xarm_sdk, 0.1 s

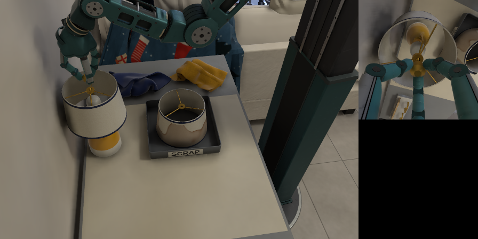R 613 -65 321, 0 0 -100, -96 29 0, 20, tips 0 -19 152, 15 9 152, -16 9 153. Base. Camera 544 673 921, -18 -64 -75, -96 27 0
arm.set_servo_cartesian([612.7, -64.9, 321.5, -179.9, 0.0, -107.0])
arm.set_gripper_position(117)
arm.move_thumb(0.0, -18.7, 152.4)
arm.move_index(15.5, 8.9, 152.3)
arm.move_middle(-16.3, 9.4, 152.5)
base.move(0.0, 0.0, 0.0)

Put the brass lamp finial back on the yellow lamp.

arm.set_servo_cartesian([612.3, -64.8, 320.9, -179.9, 0.0, -107.0])
arm.set_gripper_position(27)
arm.move_thumb(1.0, -8.3, 148.1)
arm.move_index(3.3, 4.9, 147.1)
arm.move_middle(-1.2, 6.3, 146.4)
base.move(0.1, 0.0, 0.0)
